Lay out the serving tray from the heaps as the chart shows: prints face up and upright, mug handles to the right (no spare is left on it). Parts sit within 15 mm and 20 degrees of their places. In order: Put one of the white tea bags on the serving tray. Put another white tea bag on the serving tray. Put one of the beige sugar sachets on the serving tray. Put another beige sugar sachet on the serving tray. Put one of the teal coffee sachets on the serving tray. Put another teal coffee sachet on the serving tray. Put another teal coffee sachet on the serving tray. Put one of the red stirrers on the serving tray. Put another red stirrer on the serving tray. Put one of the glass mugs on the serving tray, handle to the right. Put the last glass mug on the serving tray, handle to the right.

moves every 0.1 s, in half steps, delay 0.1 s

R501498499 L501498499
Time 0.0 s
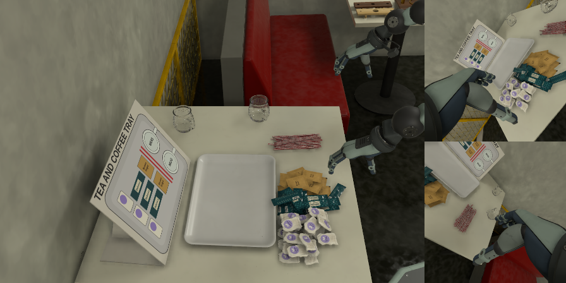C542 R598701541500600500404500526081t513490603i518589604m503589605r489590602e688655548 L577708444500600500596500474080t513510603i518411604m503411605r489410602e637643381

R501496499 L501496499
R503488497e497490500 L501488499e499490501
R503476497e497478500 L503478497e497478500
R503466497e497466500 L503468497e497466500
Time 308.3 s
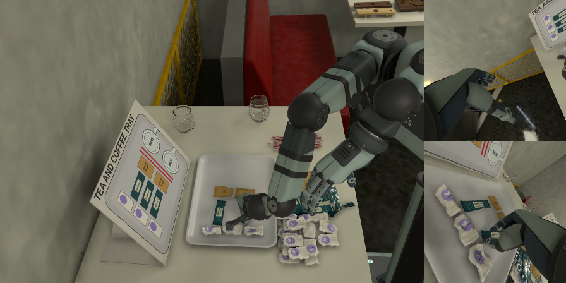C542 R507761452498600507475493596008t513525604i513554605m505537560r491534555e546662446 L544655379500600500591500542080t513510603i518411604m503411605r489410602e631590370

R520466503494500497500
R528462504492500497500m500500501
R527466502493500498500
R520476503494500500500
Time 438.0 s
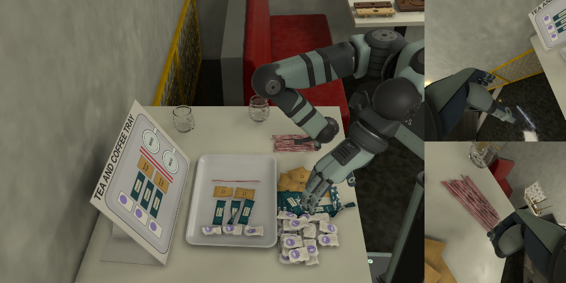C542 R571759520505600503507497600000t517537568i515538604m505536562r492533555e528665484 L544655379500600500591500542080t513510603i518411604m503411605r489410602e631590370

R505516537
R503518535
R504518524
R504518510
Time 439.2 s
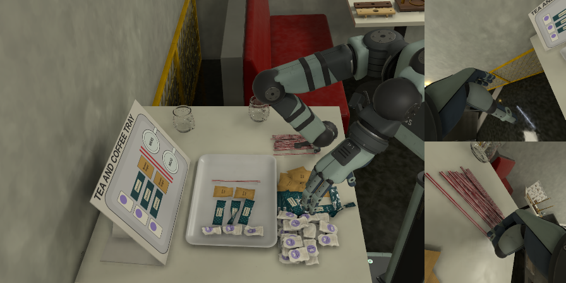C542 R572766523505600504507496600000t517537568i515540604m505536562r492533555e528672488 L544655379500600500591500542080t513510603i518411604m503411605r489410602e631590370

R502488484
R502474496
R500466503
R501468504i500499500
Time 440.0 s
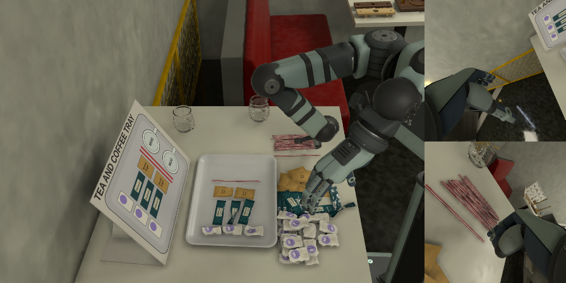C542 R572759521505600503507496600000t517537568i515540604m505536562r492533555e527665486 L544655380500600500591500542080t513510603i518411604m503411605r489410602e631590370

hold
Rt500500502i499503501
Rt500498514i499513503
Rt497484531i497530503
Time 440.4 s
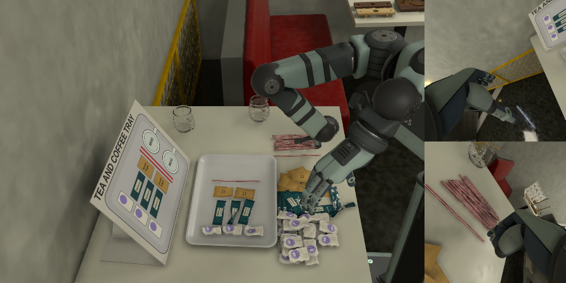C542 R572759521505600503507496600000t517537569i514541605m505536562r492533555e528665486 L544655380500600500591500542080t513510603i518411604m503411605r489410602e631590370

Rt496461534i499539501
Rt496457524i499537498
Rt498467508
Rt499483499i500514497
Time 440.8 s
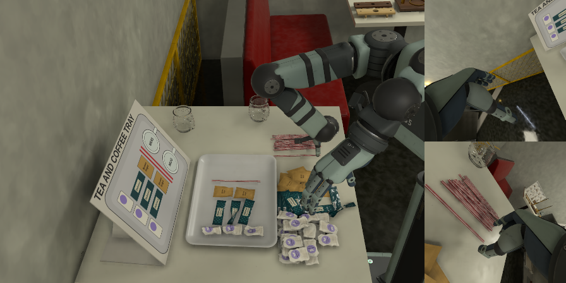C542 R572760521505600503507496600044t513501606i513579607m505536562r492533555e528665486 L544655380500600500591500542080t513510603i518411604m503411605r489410602e631590370

Rt499493498
hold
Rt500498499
R499500499t500503501i500493501
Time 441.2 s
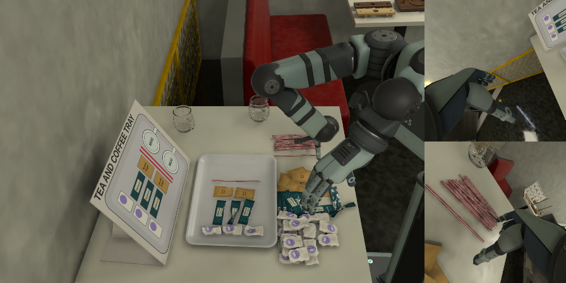C542 R572760521505600503507496600060t512490603i513589604m505536562r492533555e528665486 L544655380500600500591500542080t513510603i518411604m503411605r489410602e631590370

R486498500t500507501i500489497
R473498501500498503500t500509498i500487493
R465496501t500511493i500489489
R462496500500498503500t500511488i500491490
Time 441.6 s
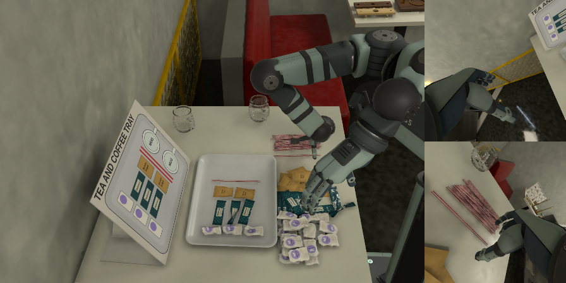C542 R568759521504600503506496600045t512498604i513575600m505536562r492533555e527663487 L544655380500600500591500542080t513510603i518411604m503411605r489410602e631590370

R462496500500498503500t501510488i501490493
R462496500500498503500t501510492i501490497
R462498500501498504500t501510496i501491499
R463500499501498504500t501511498i501490500e498484516
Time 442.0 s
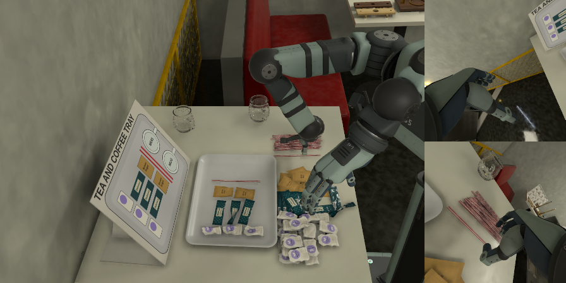C542 R559759521503600504505496600026t513511591i514563591m505536562r492533555e527657490 L544655380500600500591500542080t513510603i518411604m503411605r489410602e631590370

R469508499500498503500t501510499i501495500e498492513
R476518501500498503500t501509500i501495500e498508504
R487526501i500497500e499518496
R494528500t500501501i500499500e502526496
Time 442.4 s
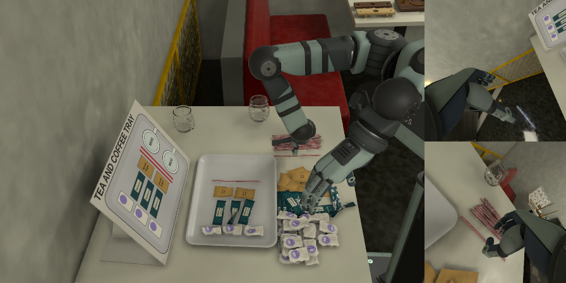C542 R552762522501600504504496600011t514522591i515556592m505536562r492533555e526656492 L544655380500600500591500542080t513510603i518411604m503411605r489410602e631590370

R500528500t499497499i500496499m500500499r500500499
R503522500t499497500i500499500m500501500r500501500
R503512500t500502499m500500501
R503504500t500501500i500499500m500500501
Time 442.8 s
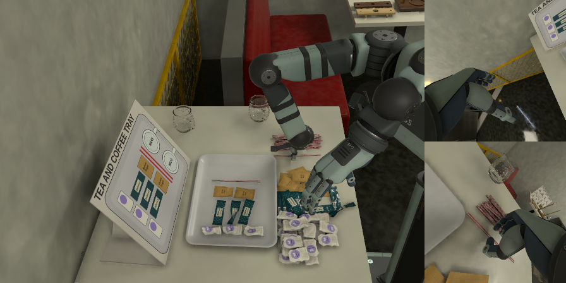C542 R551767522500600504504496600011t514521590i515553591m505537562r492534555e527661491 L544655380500600500591500542080t513510603i518411604m503411605r489410602e631590370

R503508500t501500500i500500501
R503512500t501502500i500499500r500499500
R500514500i500498499m500500499
R500512500t499500500i500500499m500500499
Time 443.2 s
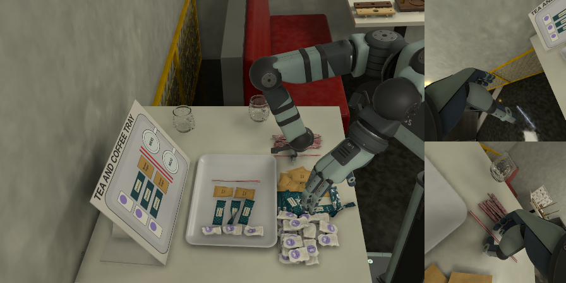C542 R552769522500600504504496600009t515523591i515553592m505536563r492534555e527663491 L544655380500600500591500542080t513510603i518411604m503411605r489410602e631590370

Rt500501500i500501500m500501500
Rt500501501m500500501
R501504501t500500501i500499500
Rt500502500i500497499m500500499r500501499
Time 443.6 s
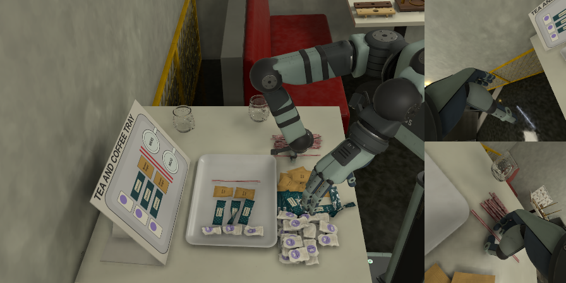C542 R551770521500600504504496600007t515525590i515553591m505537562r492533555e527664491 L545655379500600500591500542080t513510603i518411604m503411605r489410602e631590370

Rt500502499i500496499m500500497r500500497
hold
Rt500502500i500499500m500500497r500500498
Rm500500497r500500498
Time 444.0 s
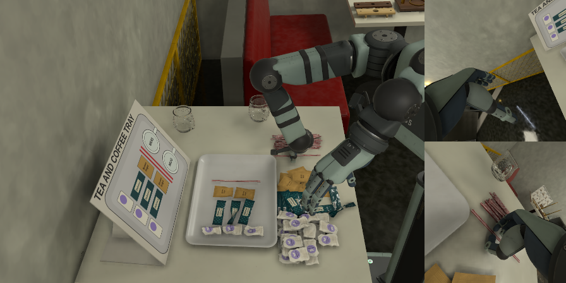C542 R551770522500600504504496600003t514527588i515550590m505537560r492534553e527665491 L544655379500600500591500542080t513510603i518411604m503411605r489410602e631590370

Rt500500501i499501501r500500498
Ri499502501m500500498r500501498
Rr500501499
Rm500500501r500501501
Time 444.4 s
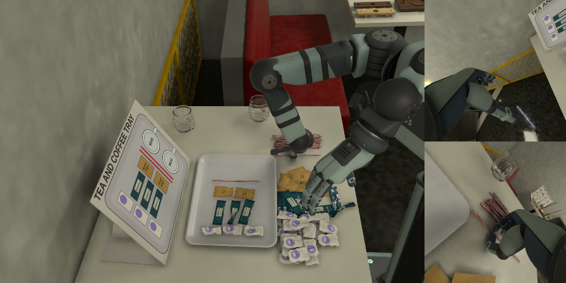C542 R551770522500600504504496600003t514528589i515550590m505537557r492534551e527665491 L544655379500600500591500542080t513510603i518411604m503411605r489410602e631590370

Rm500500502
Ri499502501r500500502
Ri500500501m500500502
Rt500501501i500497500m500500501
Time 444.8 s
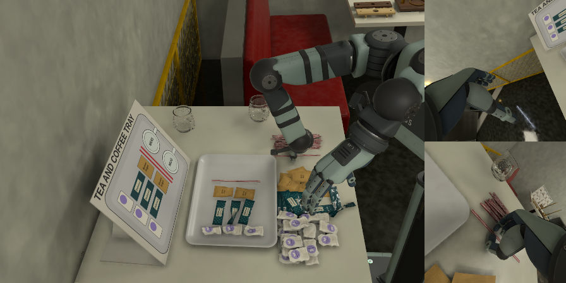C542 R551770522500600504504496600003t514528589i515550590m505537559r492535552e527665491 L544655379500600500591500542080t513510603i518411604m503411605r489410602e631590370

Rt500502500m500500498r500500498
hold
Rt500502500i500498500
R503496500i500498500m500500498r500500498
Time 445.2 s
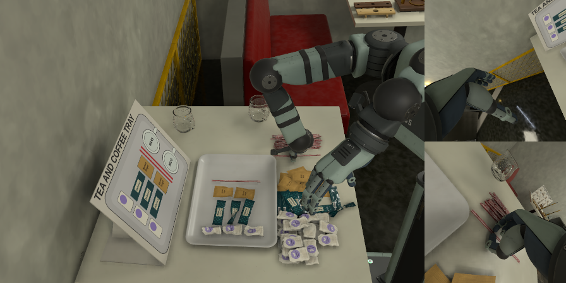C542 R551770522500600504504496600000t514530588i516548590m505537557r492535551e527665491 L544655379500600500591500542080t513510603i518411604m503411605r489410602e631590370

R501490499m500500498
R501484499t500502500i500498500r500501498
R503482500i500498500m500501498
R503482500t500500502i500500502m500500507r500499506
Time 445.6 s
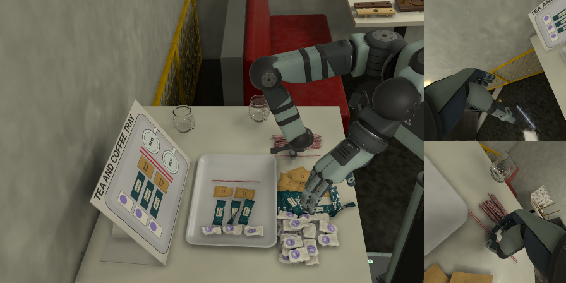C542 R551768521500600504504496600000t514531589i516546590m506537555r492535549e527663491 L544655380500600500591500542080t513510603i518411604m503411605r489410602e631590370

R501480501t500503502i500497502
R501470501i500497501
R503460500t500504501
R503460500t500500499i500499500r500500501
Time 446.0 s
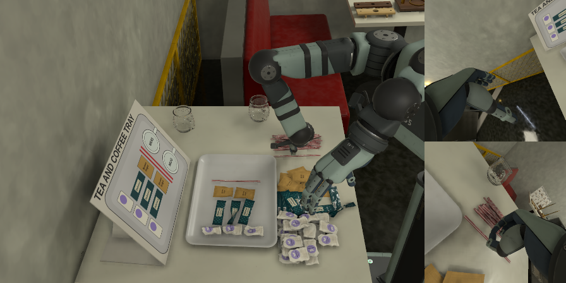C542 R551763522500600504504496600000t514533591i516544592m506536562r492534555e526658492 L544655380500600500591500542080t513510603i518411604m503411605r489410602e631590370

R503466500t501503498i501496498m500500499r500500499
R503478500t501504497i501495497m500500497r500500497
hold
Rm500500497
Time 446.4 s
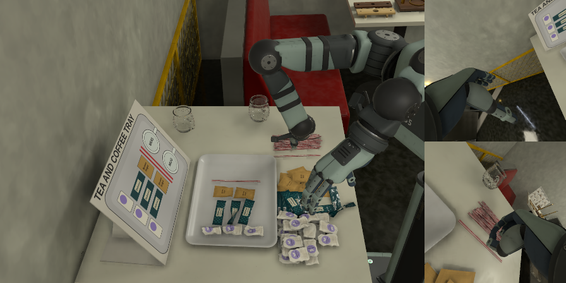C542 R552757522500600504504496600000t515534590i516542592m506536560r492534553e526652493 L544655380500600500591500542080t513510603i518411604m503411605r489410602e631590370

Rm500500497r500500498
Rr500500498
Rm500500497r500500498
Rr500500498
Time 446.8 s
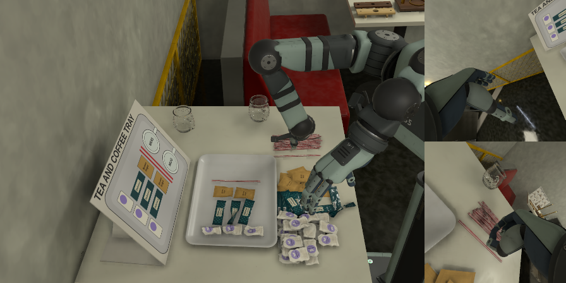C542 R551757522500600504504496600000t515534590i516542592m506537557r492534551e526652493 L544655380500600500591500542080t513510603i518411604m503411605r489410602e631590370

Rm500500498r500501498
Rm500501498
hold
Rr500501499
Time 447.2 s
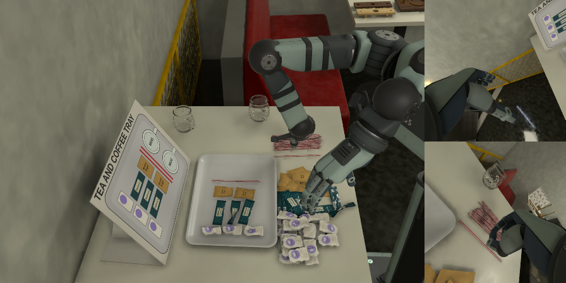C542 R551757522500600504504496600000t515534590i516542592m506537554r492535549e526652493 L544655380500600500591500542080t513510603i518411604m503411605r489410602e631590370

hold
hold
hold
hold
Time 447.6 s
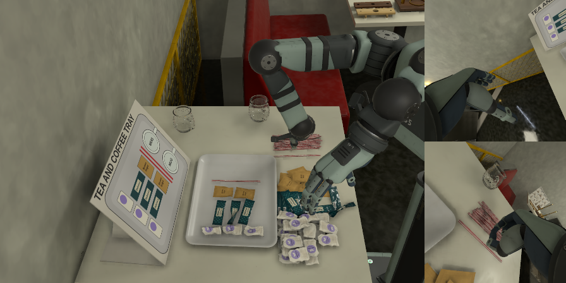C542 R551757522500600504504496600000t515534590i516542592m506538554r492536548e526652493 L544655380500600500591500542080t513510603i518411604m503411605r489410602e631590370

hold
hold
hold
hold
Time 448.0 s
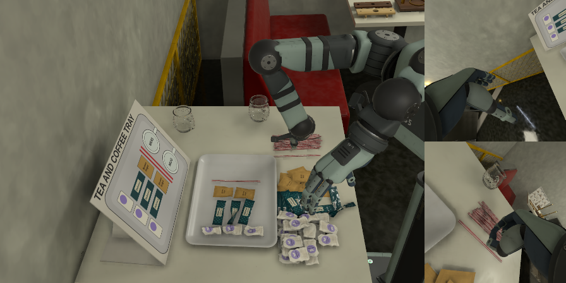C542 R551757522500600504504496600000t515534590i516542592m506538554r492536548e526652493 L544655380500600500591500542080t513510603i518411604m503411605r489410602e631590370

Rt500501501i499501503m500500501
Rt500490511i497516513m500500502r500500501
Rt497471515i495535514m500498504r500499504
Rt498461512i496540509m500499503r500498506
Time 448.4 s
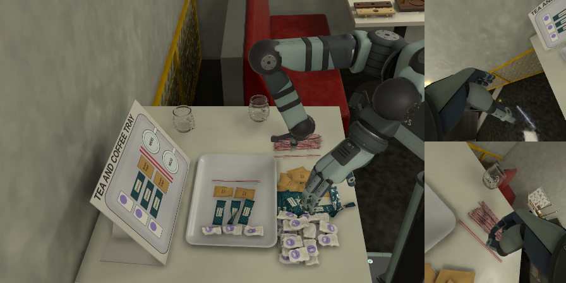C542 R551757522500600504504496600001t515530596i514550600m506537555r492536548e526652493 L544655380500600500591500542080t513510603i518411604m503411605r489410602e631590370

Rt499466504i500532500m499499506r500498506
Rt500481499m499500505r500499504
Rt500490498
hold
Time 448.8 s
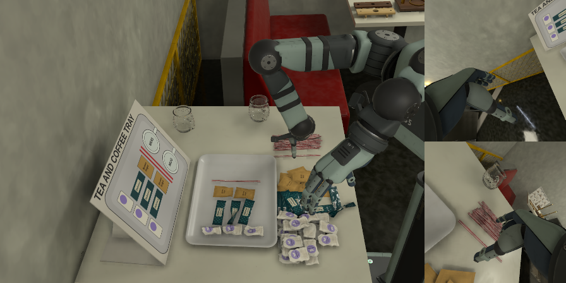C542 R551757522500600504504496600056t513493604i513588604m505536561r492533555e526652493 L544655380500600500591500542080t513510603i518411604m503411605r489410602e631590370

hold
R506504500497500500500t500501500i500499500
R511508500t500505501i500496501
R514508500497500500500t500509501i500493501
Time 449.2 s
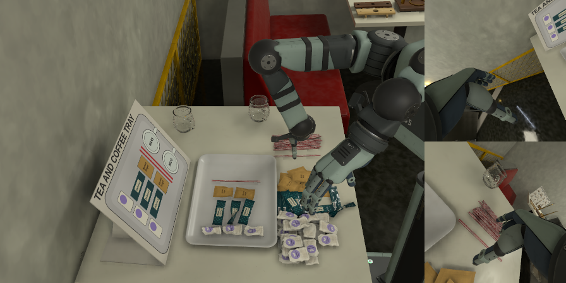C542 R552758522500600503504497600059t513490603i513588604m505536562r492534555e526652493 L544655380500600500591500542080t513510603i518411604m503411605r489410602e631590370

R514508500496500501500t500511501i500491501
R513510499t500511500i500489500
R510512499497500500500t500511500i500489500
R507514499t500511500i500489500
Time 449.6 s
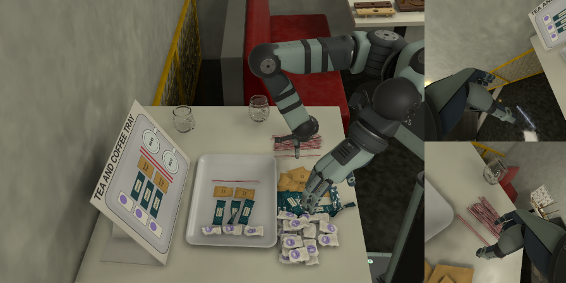C542 R554760521500600501504499600041t513503605i513576605m505536562r492534555e526655493 L544655380500600500591500542080t513510603i518411604m503411605r489410602e631590370

R504516502t500512500i500489500
R503514500t500512500i500489500
R503512500t500510500i500488500
Rt500508500i500489500
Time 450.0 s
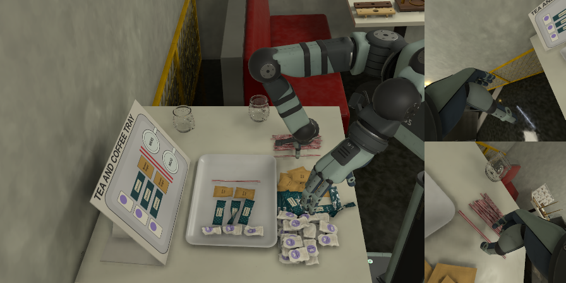C542 R555763521500600500504500600021t513516605i513563605m505536562r492534555e526658493 L544655380500600500591500542080t513510603i518411604m503411605r489410602e631590370

R501502499t500508500i500496500
R503506500t500503500i500495500
R503512500t500504500
R503512500t500502499i500495499
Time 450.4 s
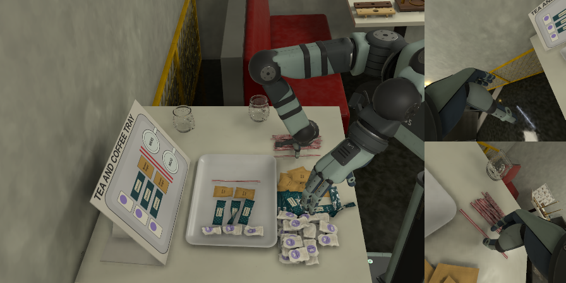C542 R555765521500600500504500600010t513523605i513556605m505536562r492534555e526659493 L544655380500600500591500542080t513510603i518411604m503411605r489410602e631590370

R501510501t500501500i500499500
R501506501t500501500
hold
Rt500505499i500496499m500500499r500500499
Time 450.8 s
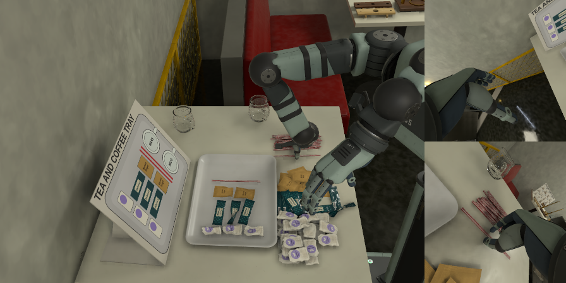C542 R555766521500600500504500600007t513525604i513553605m505536562r492534555e526661493 L545655379500600500591500542080t513510603i518411604m503411605r489410602e631590370

Ri500495499m501500497r500500498
hold
Ri500498500m500500497r500500497
Rt500501500i500501500
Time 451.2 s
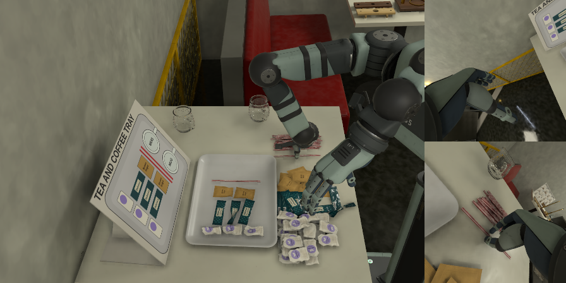C542 R555766521500600500504500600002t513528604i513549604m506536559r492534553e526661493 L544655379500600500591500542080t513510603i518411604m503411605r489410602e631590370

Rr500501498
Rt500499500i500503500r500501500
hold
Rm500500501r500500501
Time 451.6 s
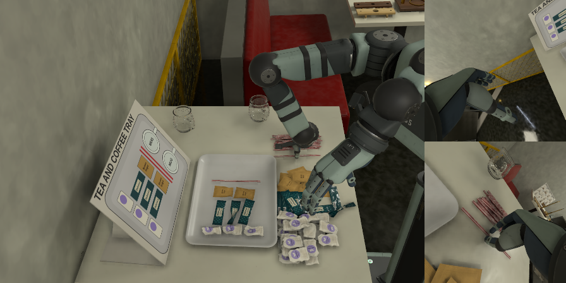C542 R555766521500600500504500600002t513528604i514550604m505536558r492534551e526661493 L544655379500600500591500542080t513510603i518411604m503411605r489410602e631590370

R503502500r500500501
Rt500502500i500499500
Rt500503500i500496500m500501499r500500499
R501502499506500500500m500500498r500500498
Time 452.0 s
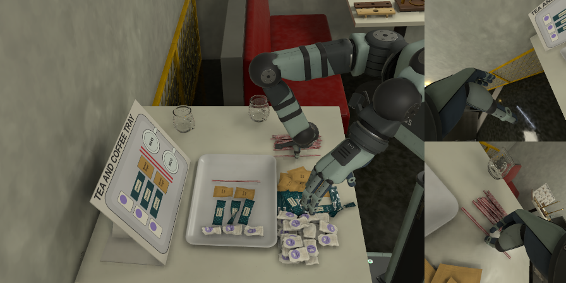C542 R555766521500600500504500600002t513528603i514550604m505536559r492534552e526661492 L544655379500600500591500542080t513510603i518411604m503411605r489410602e631590370

R501504499513500499500
R501504499511500500500t500503499m500500498r500501498
R501504501506500500500i500499500
R501504504503500500500t500502500i500499500
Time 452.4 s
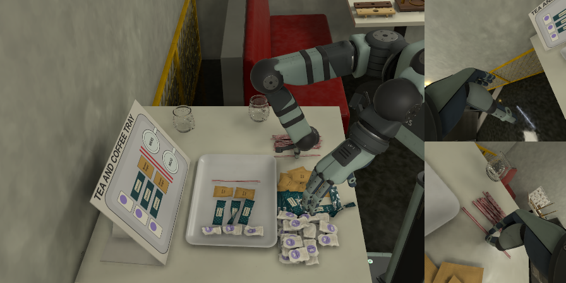C542 R555766521500600506504494600000t513531603i514547604m505536557r492535550e527663488 L545655379500600500591500542080t513510603i518411604m503411605r489410602e631590370

hold
hold
Rt500502500i500499500
R501504501i500498500
hold
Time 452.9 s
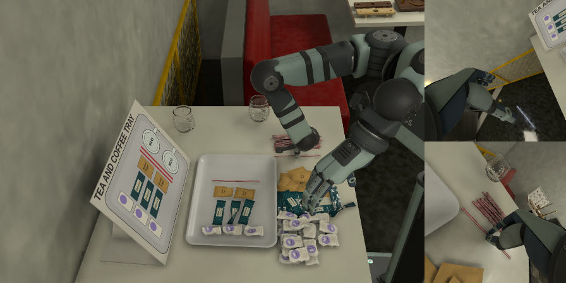C542 R555766521500600507503493600000t513532603i514546604m505537556r492535550e527664488 L545655379500600500591500542080t513510603i518411604m503411605r489410602e631590370

Rt500502500
Ri500498499
hold
hold
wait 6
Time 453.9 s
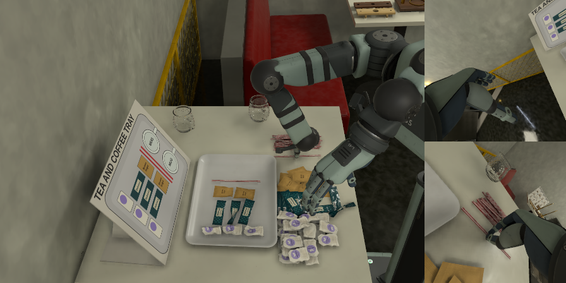C542 R555766521500600507503493600000t513533603i514544604m505537556r492535550e527664487 L545655379500600500591500542080t513510603i518411604m503411605r489410602e631590370

hold
hold
hold
hold
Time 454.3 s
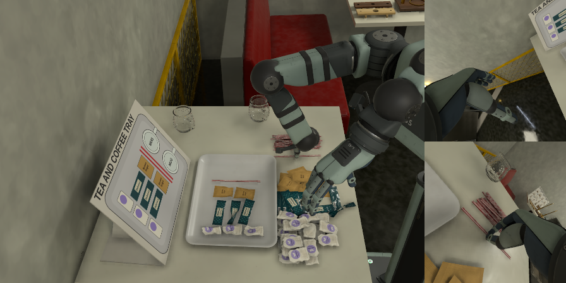C542 R555766521500600507503493600000t513533603i514544604m505537556r492535550e527664487 L545655379500600500591500542080t513510603i518411604m503411605r489410602e631590370

R501498504
R501492504
R501488504
R503484500t500502500m500500499
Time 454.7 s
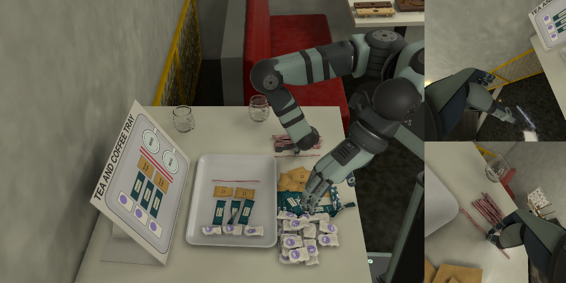C542 R555765521500600507503493600000t513534603i514544604m505537556r492535550e527663488 L544655380500600500591500542080t513510603i518411604m503411605r489410602e631590370

R501480499t500500501i500502501m500500506r500498506
R501474499t500502501i500500502
R503472500r500499505
R503476500t500503500i500496500
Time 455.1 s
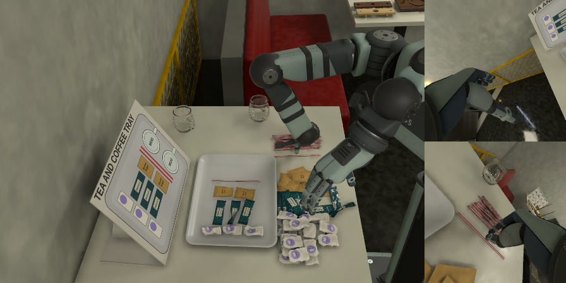C542 R555761521500600507503493600000t513534604i514546606m505536561r492533555e527659488 L544655379500600500591500542080t513510603i518411604m503411605r489410602e631590370

R501486501t500504499i501495498
R501494501t500507498i501492497m500500498r500500498
Rm500500497
Ri501493498r500500497
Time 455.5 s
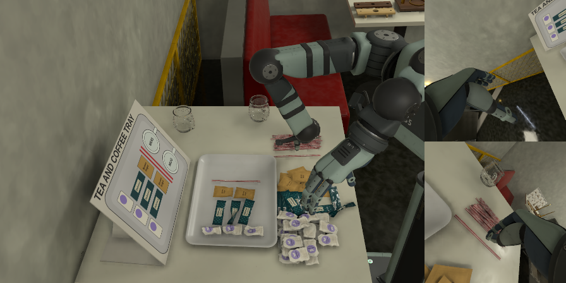C542 R555758521500600507504493600000t513535605i514544605m505537561r492534555e527656488 L544655380500600500591500542080t513510603i518411604m503411605r489410602e631590370

Rt501507498m500500497
Rm500500497r500500498
Rt501506498r500500498
Ri501494498r500501498
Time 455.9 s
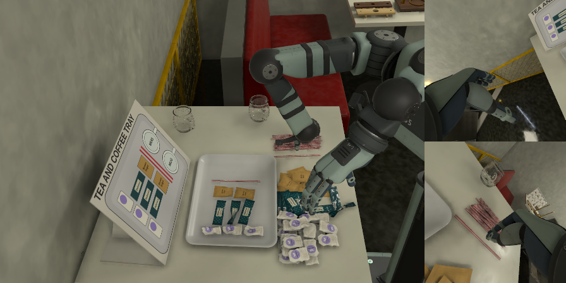C542 R555758521500600507504493600000t512535605i514543606m505537557r492534552e527656488 L544655380500600500591500542080t513510603i518411604m503411605r489410602e631590370

Rr500501499
Rm500500501
hold
Rt501507498i501493498m500500501
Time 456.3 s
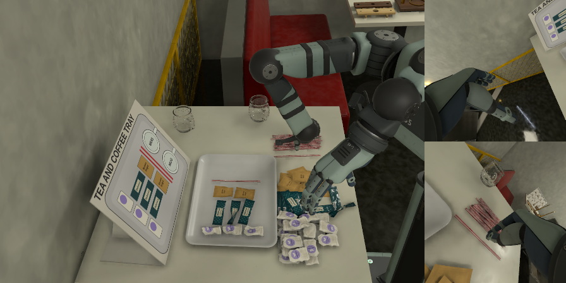C542 R555758521500600507504493600000t512535605i514544606m505537557r492535551e527656488 L544655380500600500591500542080t513510603i518411604m503411605r489410602e631590370

Rm500500499
hold
Rt501506498i501494498m500500499
Ri501495498m500500501
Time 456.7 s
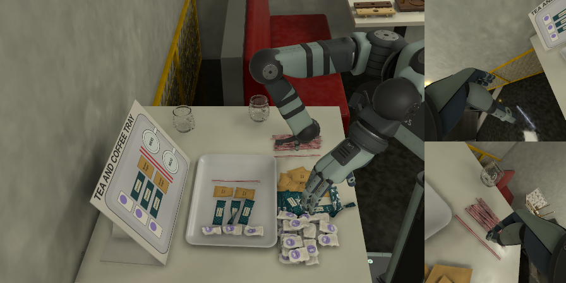C542 R555758521500600507504493600000t512535605i514543605m505537557r492535551e527656488 L544655380500600500591500542080t513510603i518411604m503411605r489410602e631590370

Rr500500501
Rt501506499i501496499m500500502
Rt500503499i499500500m500500502r500499502
Ri499500500m500500503r500499503
